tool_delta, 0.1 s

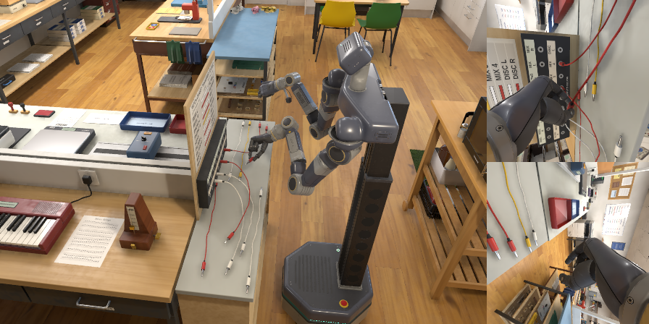R 111 1030 1957, -15 71 69, -98 0 -22, 12, tips 15 28 125, 15 66 125, 6 43 74, -10 40 66, -21 39 60. L 38 1099 1466, -42 71 -57, 80 0 -59, 2, tips 13 -36 124, 16 -60 125, 7 -45 63, -10 -42 56, -22 -42 51. Base. Camera 1222, 0 61 79, 100 1 0

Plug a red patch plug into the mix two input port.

R500500500500500500499t500500500i500500500m500501500l501500499 L481495506513500514499t500493498i501508498m500500501r500500500l501501500 B500500500
